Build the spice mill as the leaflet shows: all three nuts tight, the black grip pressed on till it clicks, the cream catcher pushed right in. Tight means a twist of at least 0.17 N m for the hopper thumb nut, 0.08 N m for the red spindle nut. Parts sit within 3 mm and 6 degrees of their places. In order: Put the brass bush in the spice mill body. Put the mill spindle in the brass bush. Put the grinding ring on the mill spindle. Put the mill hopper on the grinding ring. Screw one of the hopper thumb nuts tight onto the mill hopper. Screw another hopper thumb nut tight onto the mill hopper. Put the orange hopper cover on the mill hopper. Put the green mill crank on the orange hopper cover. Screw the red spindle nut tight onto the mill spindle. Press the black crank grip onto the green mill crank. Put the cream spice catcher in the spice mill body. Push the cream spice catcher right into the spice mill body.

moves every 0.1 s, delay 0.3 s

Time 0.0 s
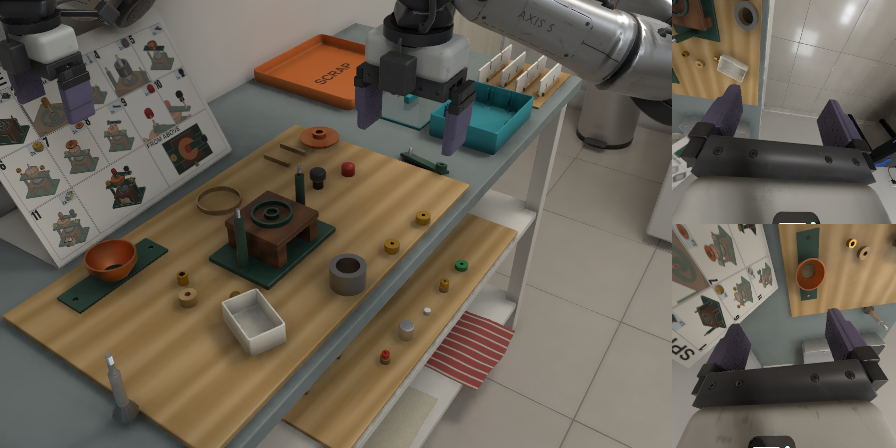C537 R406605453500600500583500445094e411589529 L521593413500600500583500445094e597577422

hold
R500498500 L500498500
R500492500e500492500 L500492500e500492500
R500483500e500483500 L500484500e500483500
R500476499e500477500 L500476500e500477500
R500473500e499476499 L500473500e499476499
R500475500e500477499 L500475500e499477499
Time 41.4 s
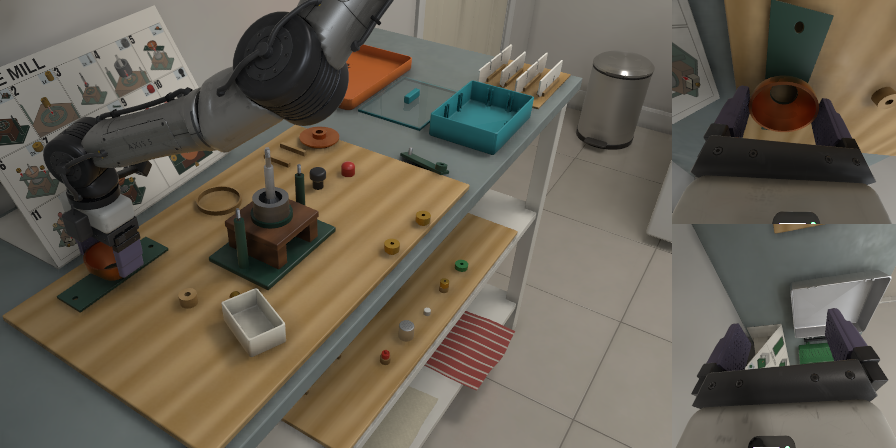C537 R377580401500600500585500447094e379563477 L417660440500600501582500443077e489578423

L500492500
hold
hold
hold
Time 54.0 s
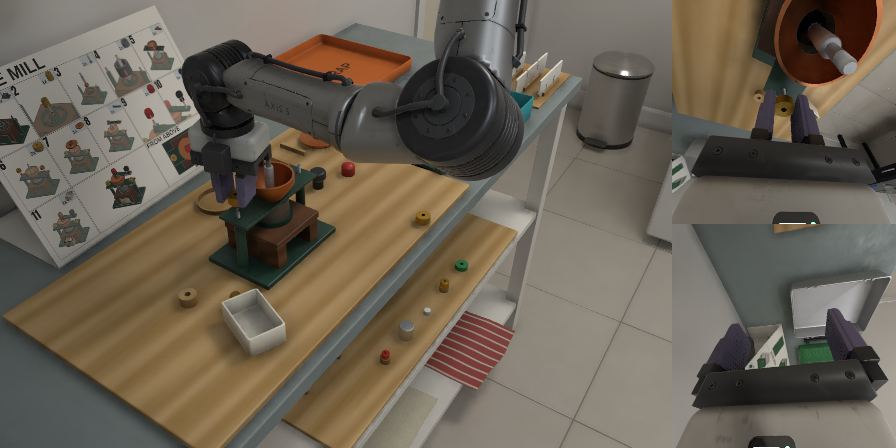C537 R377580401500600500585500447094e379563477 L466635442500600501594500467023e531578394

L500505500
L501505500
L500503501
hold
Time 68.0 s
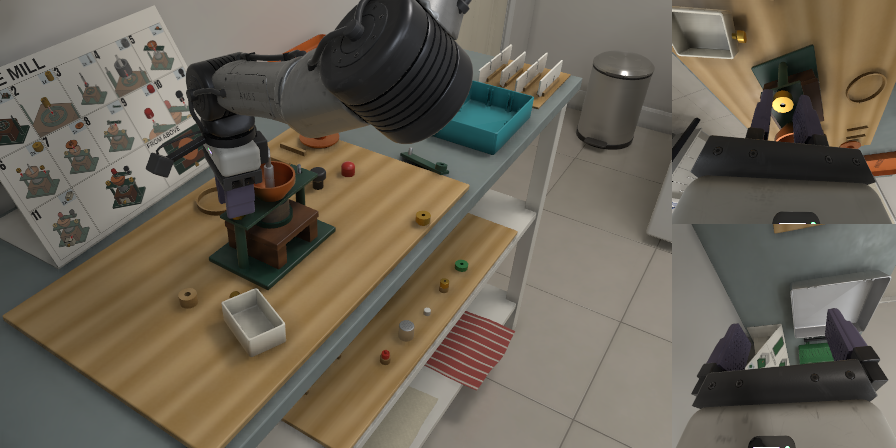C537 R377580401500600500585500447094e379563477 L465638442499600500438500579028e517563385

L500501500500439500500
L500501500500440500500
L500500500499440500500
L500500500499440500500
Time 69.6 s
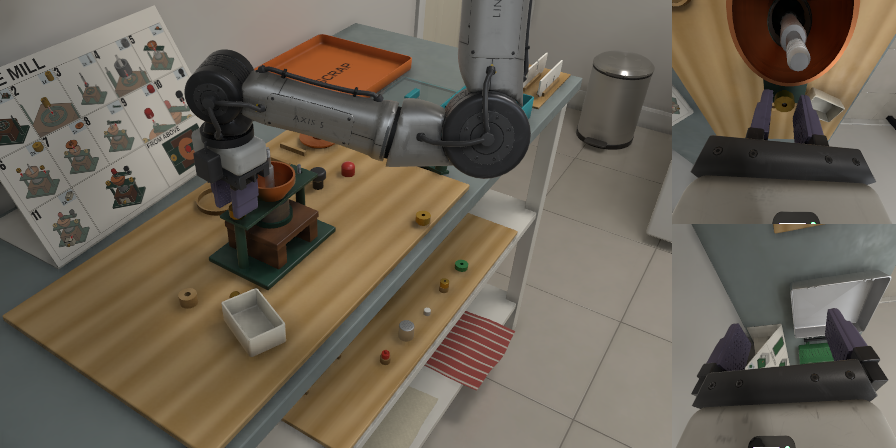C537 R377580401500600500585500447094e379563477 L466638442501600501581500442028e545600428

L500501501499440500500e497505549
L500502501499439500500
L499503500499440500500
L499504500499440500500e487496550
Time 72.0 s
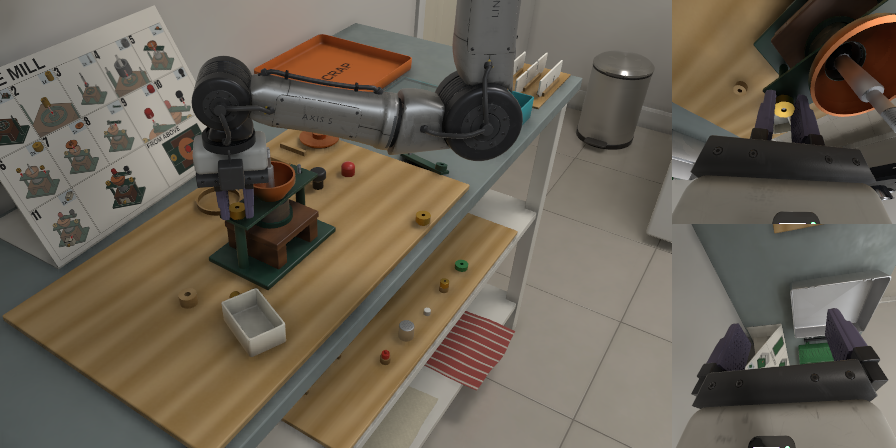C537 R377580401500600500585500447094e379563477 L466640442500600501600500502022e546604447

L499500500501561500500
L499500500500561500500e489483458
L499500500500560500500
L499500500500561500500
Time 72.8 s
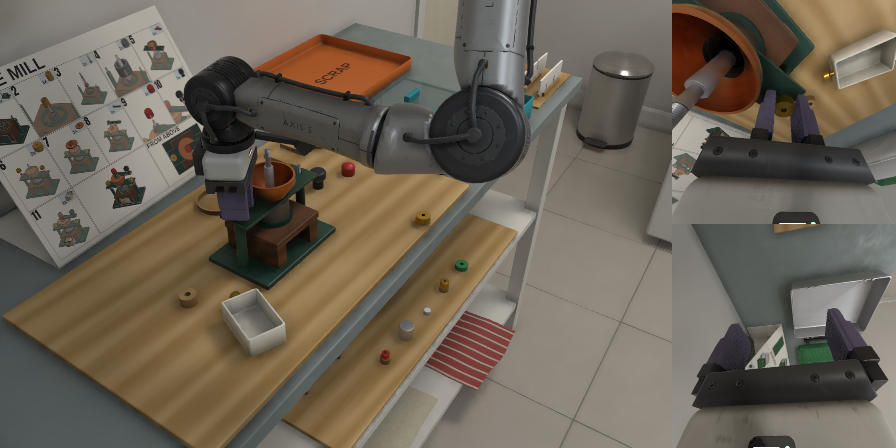C537 R377580401500600500585500447094e379563477 L466640442501600499471500404022e539590408

L499500500501560500500e479475473
L499500500501560500500
L499500501500561500500
L499500501500561500500
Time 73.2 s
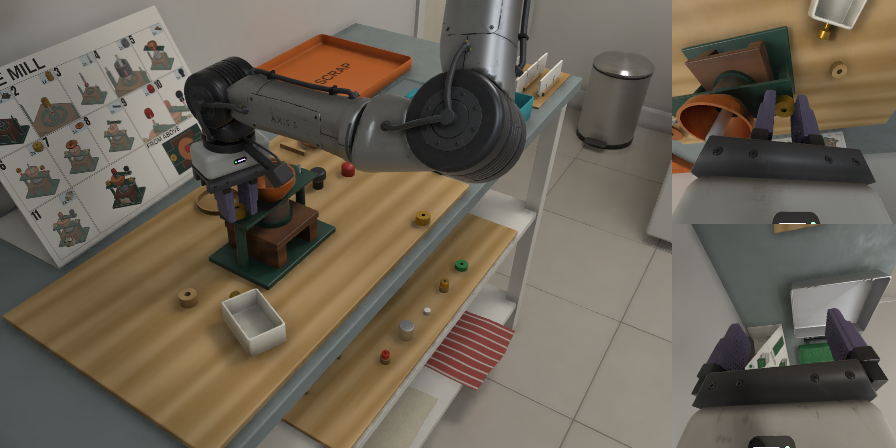C537 R377580401500600500585500447094e379563477 L466640442501600499412500452022e534583399

L499500501500561500500
L499500501500561500500
L499500501500561500500
L499500501500560500500
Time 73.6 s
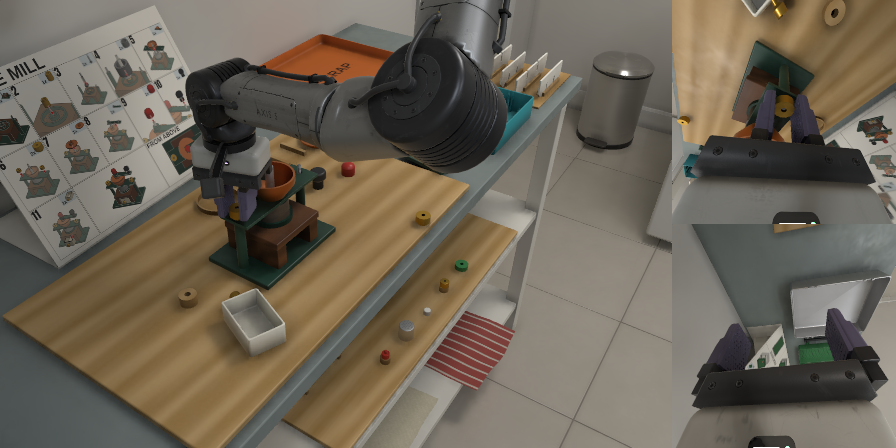C537 R377580401500600500585500447094e379563477 L466640442500600499407500537022e525573390

L499500501500560500500
L499499501500561500500
L499499501500561500500
L499499501500561500500
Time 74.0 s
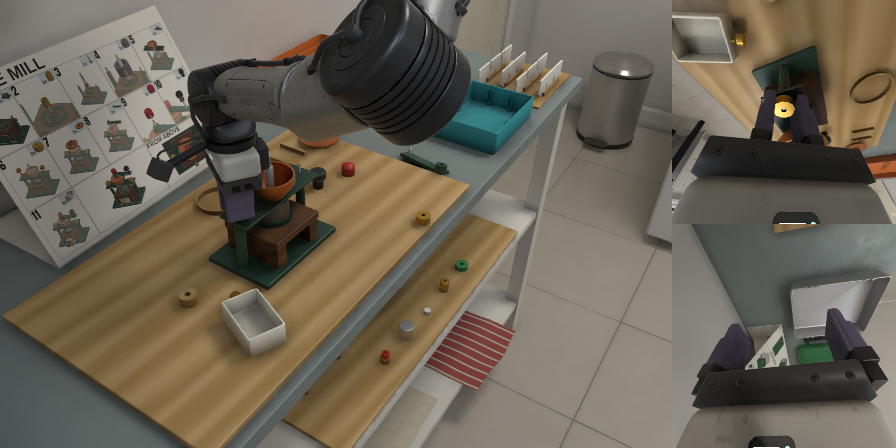C537 R377580401500600500585500447094e379563477 L466640442499600500470500595022e514561385

L499499501500561500500
L499499500500556500500
L499499500500536500500
L499499500500514500500
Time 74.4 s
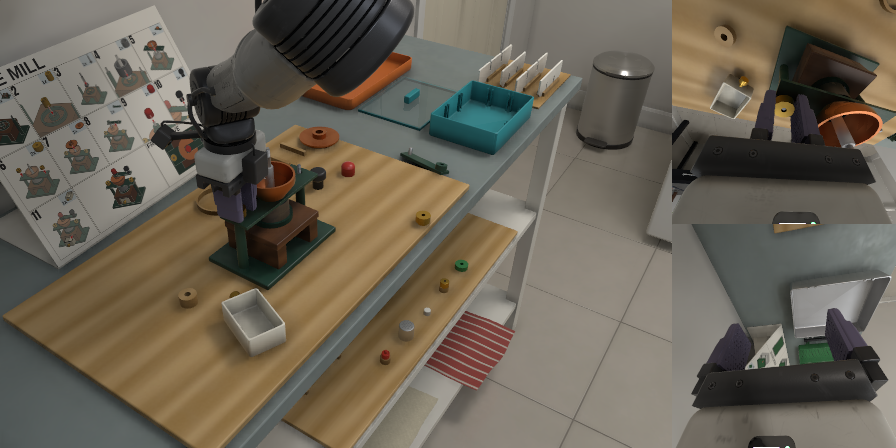C537 R377580401500600500585500447094e379563477 L466640442499600500556500583022e500549384

hold
hold
hold
hold
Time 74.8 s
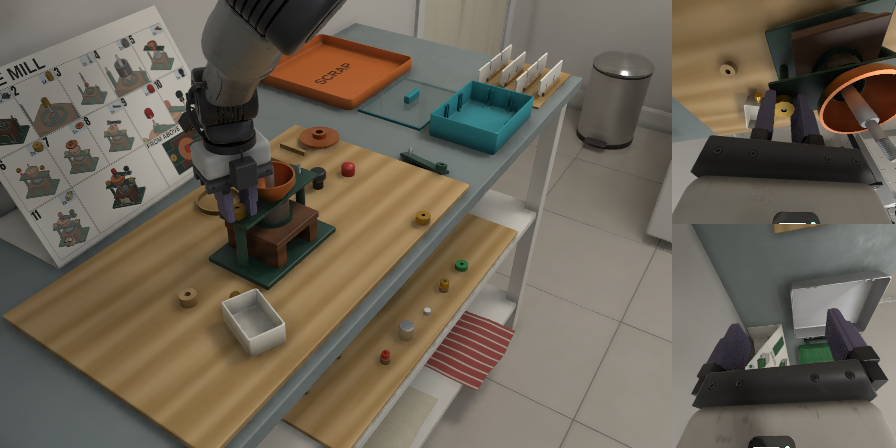C537 R377580401500600500585500447094e379564477 L466640442500600501585500552022e492540386

L499499500500500500515
L499499500500500500506
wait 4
L501499500500487500500
L500498500500463500500
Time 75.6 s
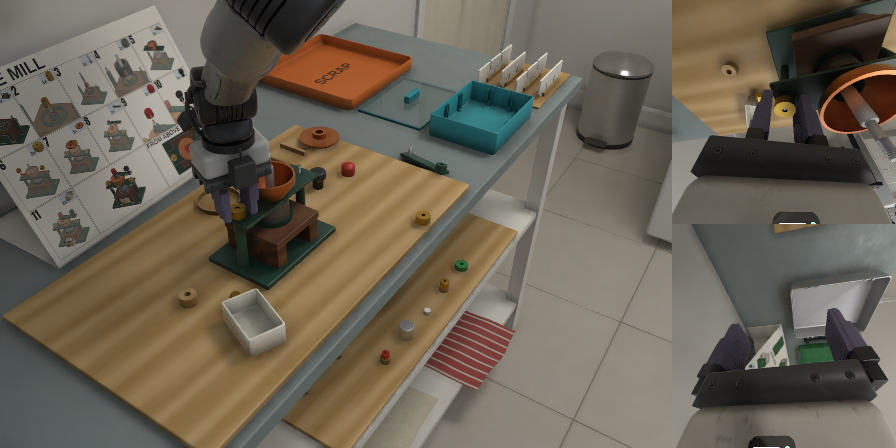C537 R377580401500600500585500447094e379563477 L465640442499600501585500552028e491540386

L501497500500446500500
L501496500500440500500
L500497500500440500500
L500499500500440500500
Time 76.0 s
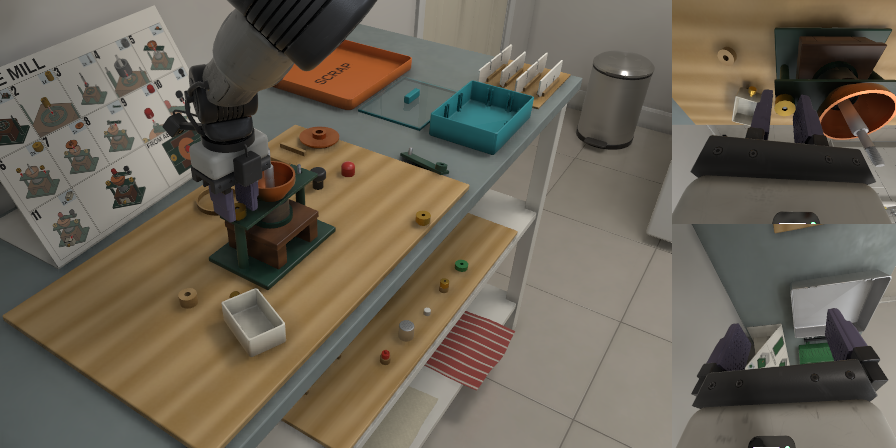C537 R377580401500600500585500447094e379563477 L465639442499600501562500578028e495543384

L500500500500439500500
L500501500500439500500
L500501500500440500500
L500500500499440500500
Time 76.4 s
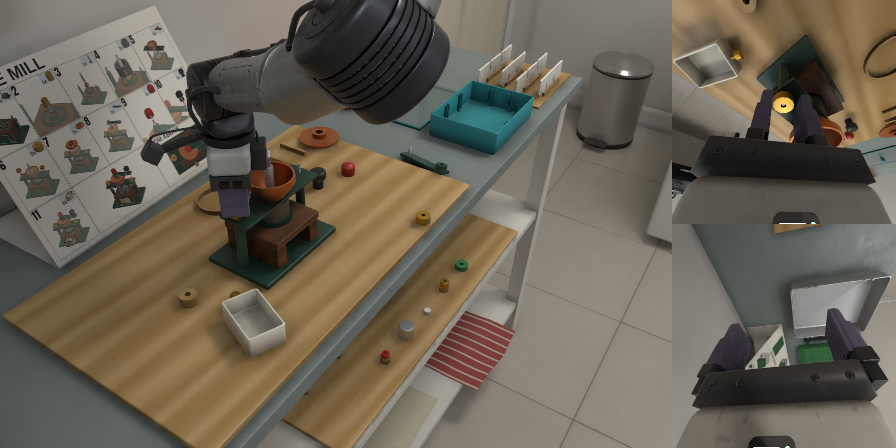C537 R377580401500600500585500447094e379563477 L465638442499600500480500598028e508555383

L500500500499439500500
L500500501500440500500
L501501500500440500500
L500501500499440500500
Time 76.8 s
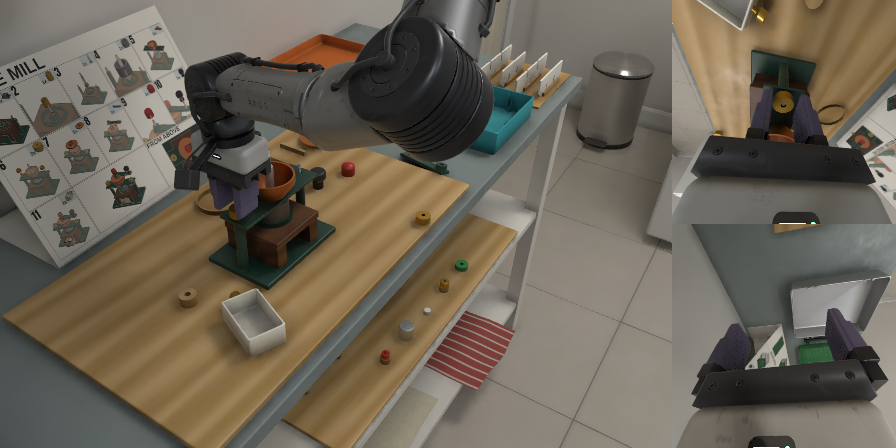C537 R377580401500600500585500447094e379563477 L465638442500600499407500536028e522570388

L500501500499440500500
L500500500500439500500
L500500500500440500500
L500500500499439500500
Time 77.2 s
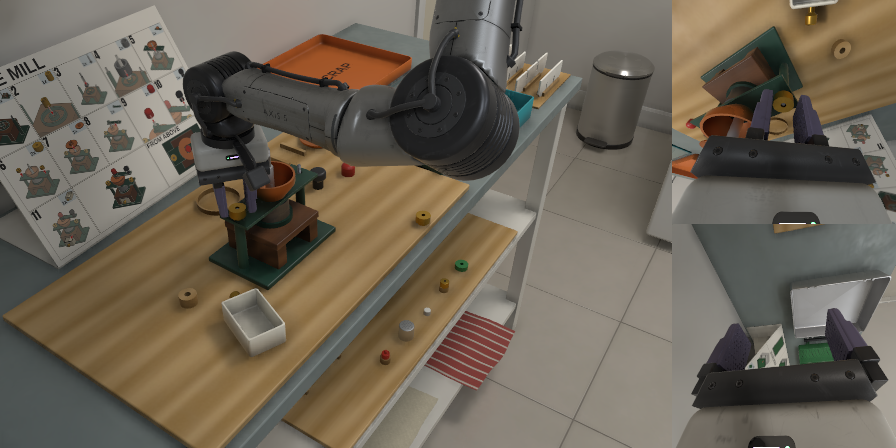C537 R377580401500600500585500447094e379563477 L465638442501600499413500451028e532581396

L500500501499439500500
L500500501500440500500
L500500501500440500500
L500500500499440500500
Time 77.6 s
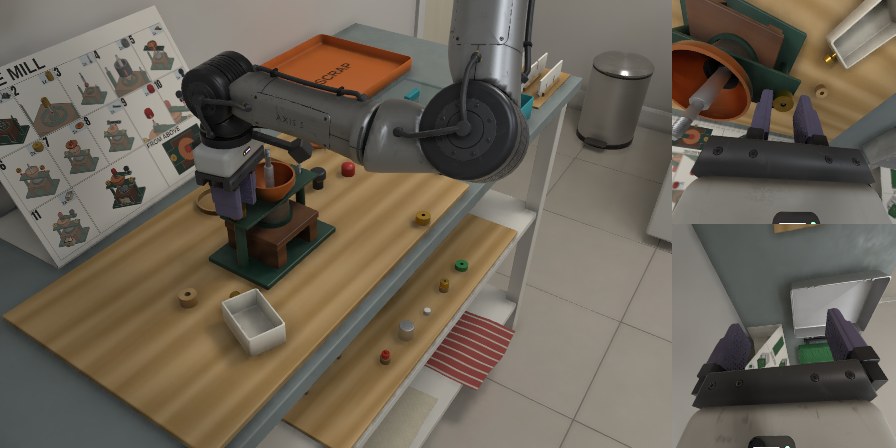C537 R377580401500600500585500447094e379563477 L465638442501600500472500404028e538588405

L500501501499440500500
L500501500499440500500
L500500500500439500500e506513541
L500500500500440500500
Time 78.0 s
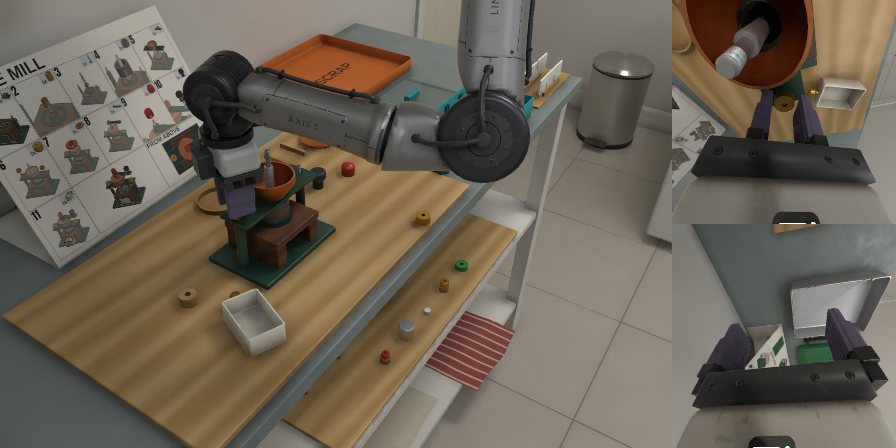C537 R377580401500600500585500447094e379563477 L466638442501600501565500424028e545598424

L499500500499440500500
L499500501499440500500
L499501501499440500500e496504549
L500502500499440500500
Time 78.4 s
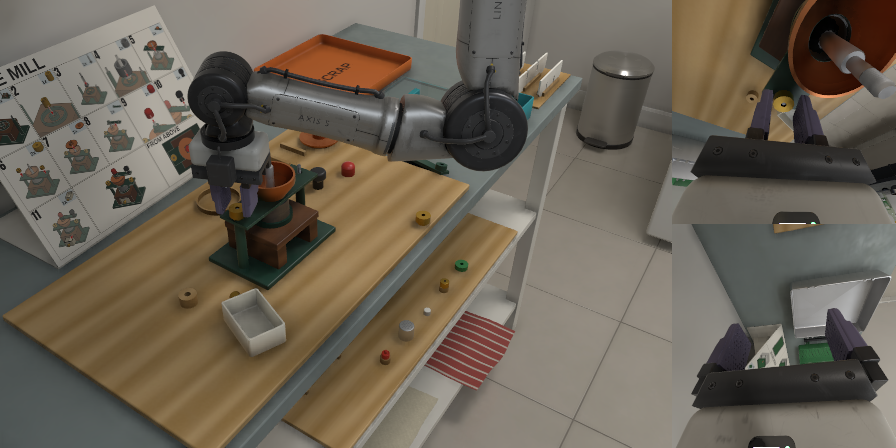C537 R377580401500600500585500447094e379564477 L466638442500600502600500502028e546603443

L499503500499440500500e490499550
L499504501499440500500
L499503501499453500500
L499501500499476500500
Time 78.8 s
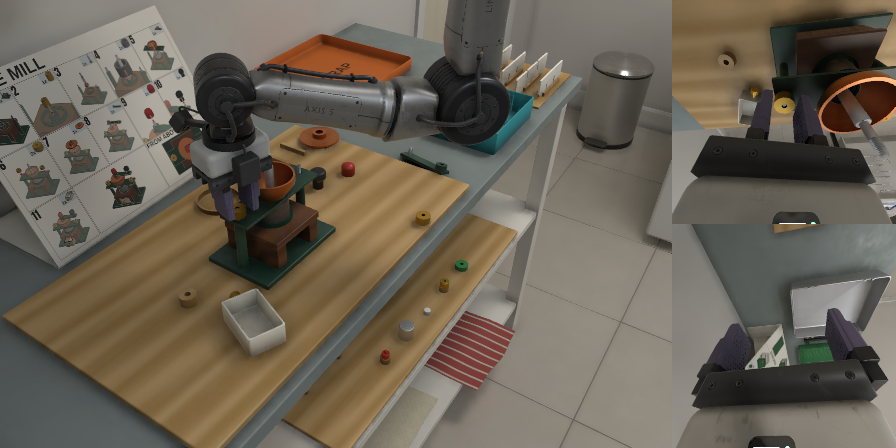C537 R377580401500600500585500447094e379563477 L466639442500600501562499579028e543604464

L499500499
hold
hold
L500499501500500501486
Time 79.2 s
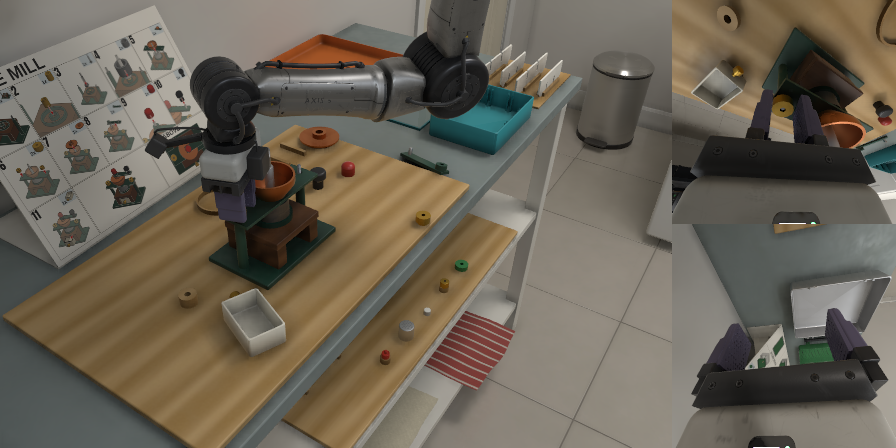C537 R377580401500600500585500447094e379563477 L466640442500600500523500597028e540603475

L500499500
L500500500
hold
hold
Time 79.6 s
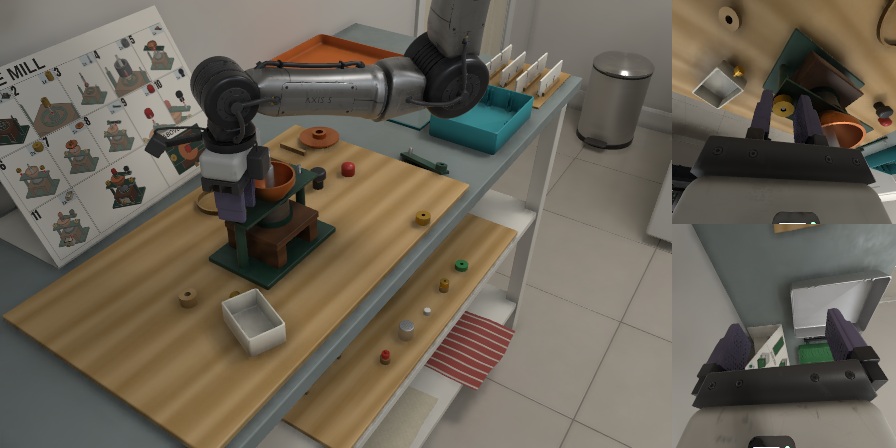C537 R377580401500600500585500447094e379563477 L466640442499600500523500597028e540603476

hold
L500501500500513500500e505503485
L499501500500535500500
L499501500500551500500e513505455
L499501501500557500500
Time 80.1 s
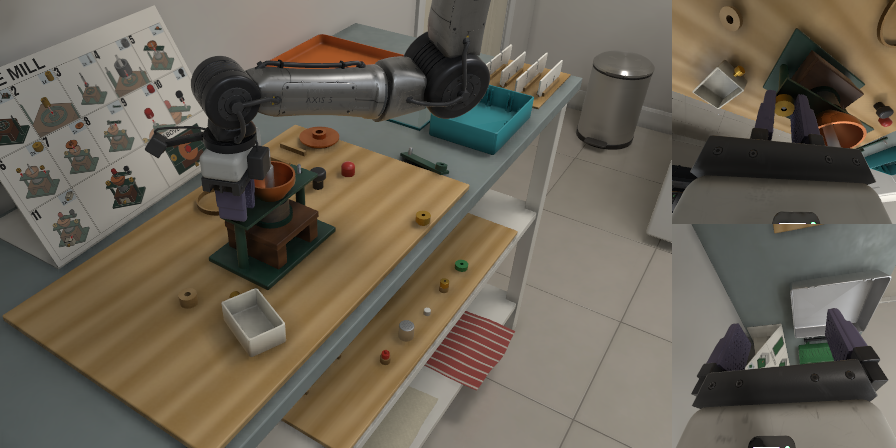C537 R377580401500600500585500447094e379564477 L466640442499600500529500596022e541603474

L499501501500558500500
L499501501500558500500e506497449
L499501500500558500500
L499501500500558500500
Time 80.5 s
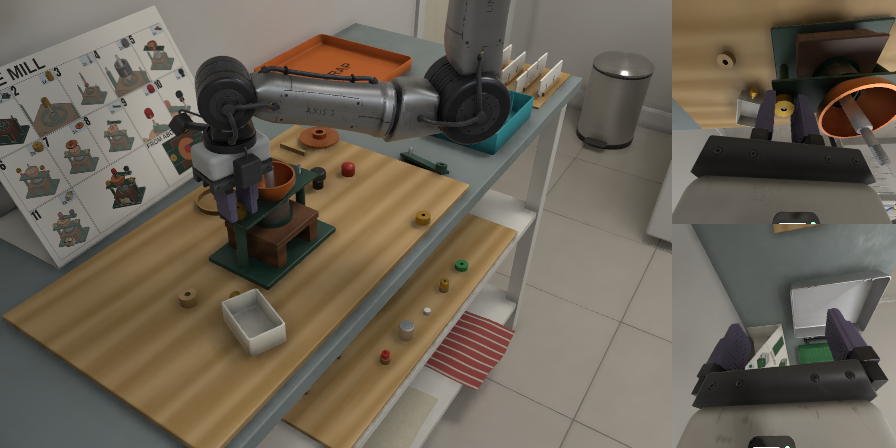C537 R377580401500600500585500447094e379563477 L466640442499600501588500548022e546605455

L499501500500558500500
L500501500500558500500e495489455
L500501500500558500500
L500501500500558500500
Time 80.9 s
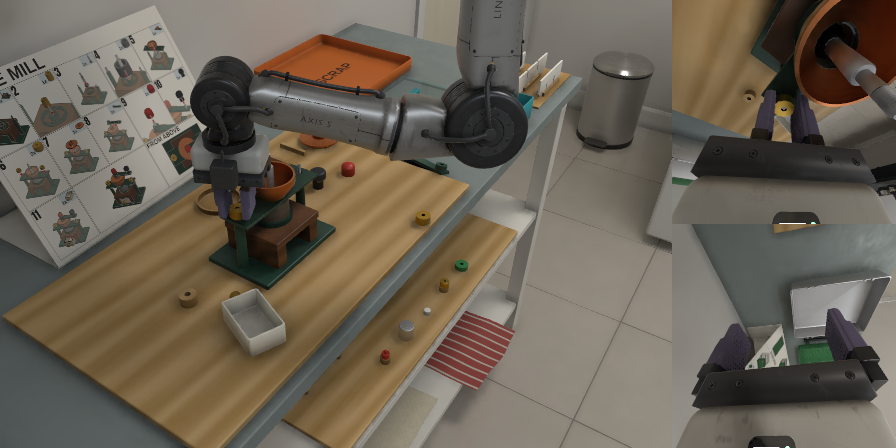C537 R377580401500600500585500447094e379563477 L466640442500600501597500477022e547603440

L499501500500558500500
L499501500500557500500
L499501500500557500500e486481464
L499501500500558500500
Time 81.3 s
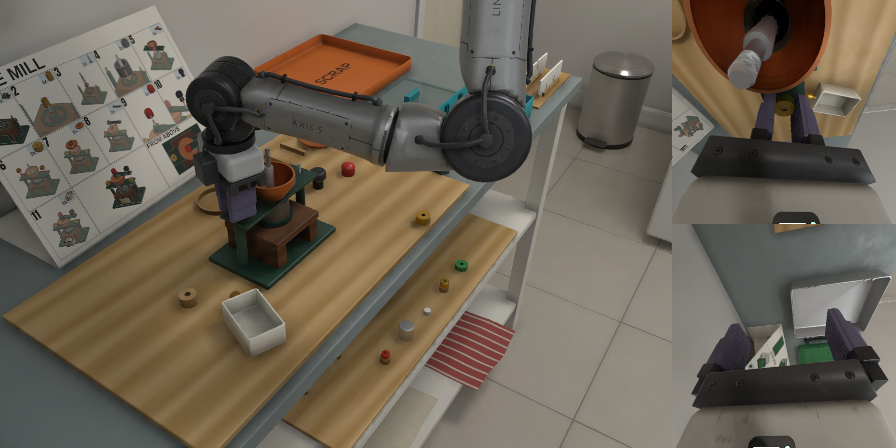C537 R377580401500600500585500447094e379564477 L466640442501600500548500412022e545598422

L499501500500558500500
L499501500500557500500
L499501500500557500500
L499501500500558500500
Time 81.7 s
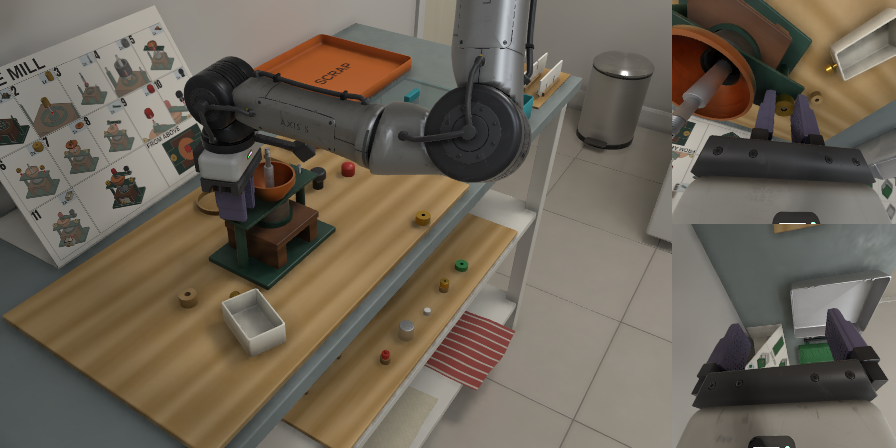C537 R377580401500600500585500447094e379564477 L466640442501600500457500410022e538588405

L499501500500558500500
L499501500500558500500
L499501500500558500500
L499501500500558500500e476473482
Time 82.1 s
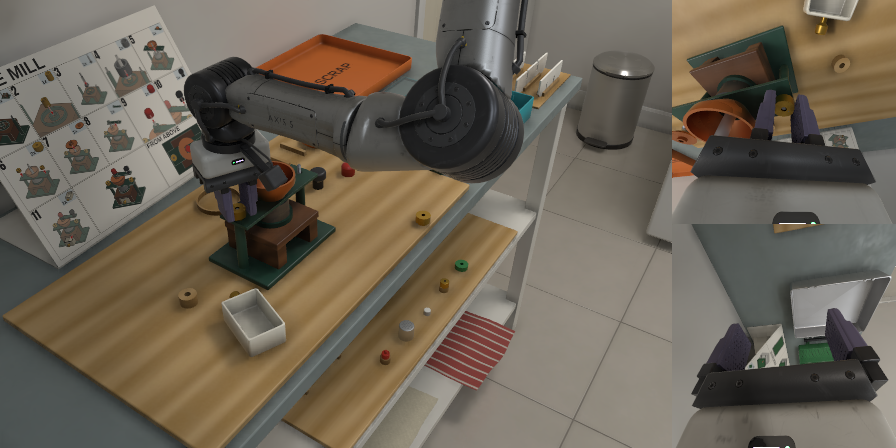C537 R377580401500600500585500447094e379564477 L466640442501600499408500461022e532582397

L499501500500557500500
L499501500500557500500
L499501500500558500500
L499501500500558501500
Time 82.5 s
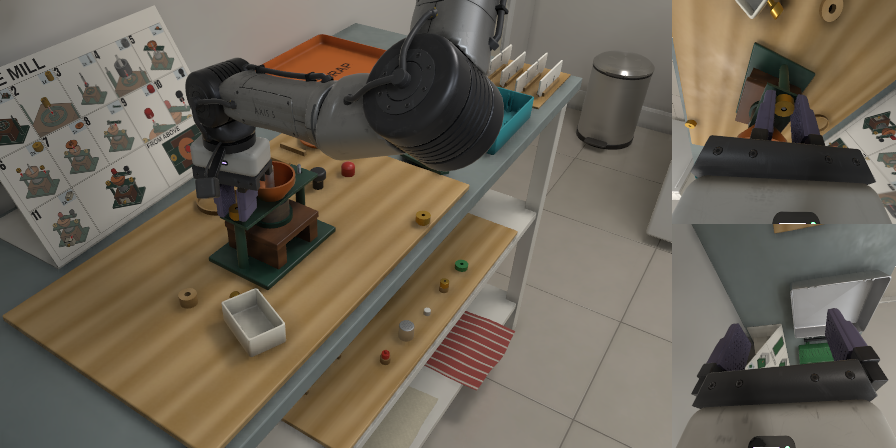C537 R377580401500600500585500447094e379563477 L466640442500600499414500551022e521569387

L499501500500558501500
L499500500500558500500
L499500500500546500500e481482499
L499500500500524500500
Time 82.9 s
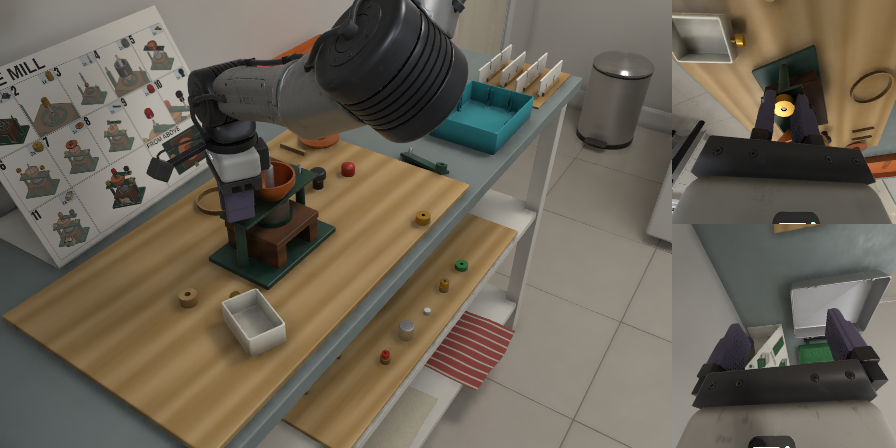C537 R377580401500600500585500447094e379563477 L466640442499600500480500598023e510557384

hold
L500500500
hold
L500500500500501500515
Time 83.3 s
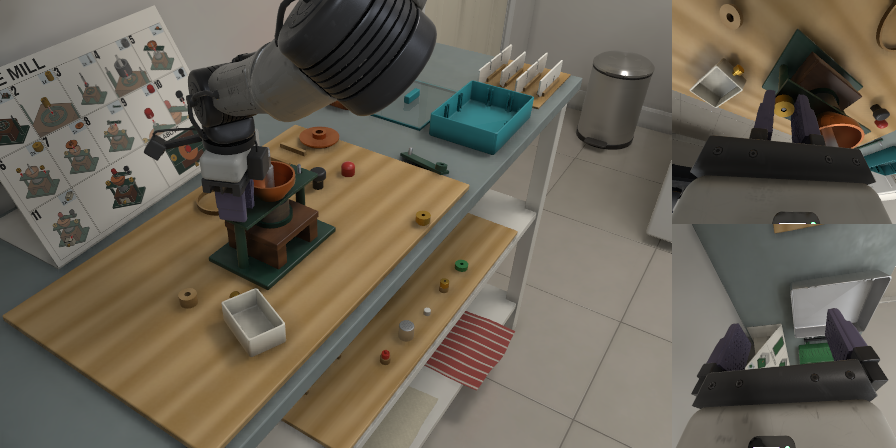C537 R377580401500600500585500447094e379563477 L466640442499600500520500598023e505553383

L500500500500501500508
hold
hold
L500495501500500500500
L500485501500498500500
